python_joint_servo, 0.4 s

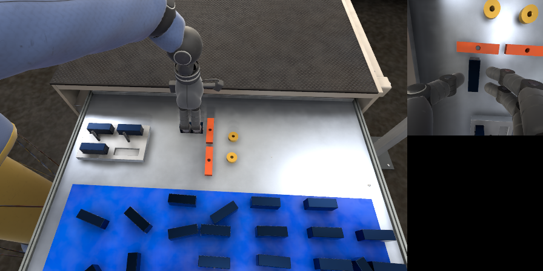R joints 122 -12 -121 84 -54 34 -90, 721 293 78, 1 1 -100, 14 -99 -1, 35, tips 0 -30 177, 15 28 178, -15 28 178. Torso joints 626. Base. Camera 848 -97 670, -12 49 -86, 98 20 -3
arm.servo_j([2.133, -0.208, -2.114, 1.470, -0.944, 0.594, -1.562])
arm.gripper.move(0.035)
arm.move_thumb(0.000, -0.030, 0.177)
arm.move_index(0.015, 0.028, 0.178)
arm.move_middle(-0.015, 0.028, 0.178)
torso.move(0.626)
base.move(0.000, 0.000, 0.000)

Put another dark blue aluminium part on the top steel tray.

arm.servo_j([2.205, -0.105, -2.026, 1.717, -0.952, 0.540, -1.436])
arm.gripper.move(0.037)
arm.move_thumb(0.000, -0.030, 0.176)
arm.move_index(0.015, 0.029, 0.178)
arm.move_middle(-0.015, 0.029, 0.178)
torso.move(0.625)
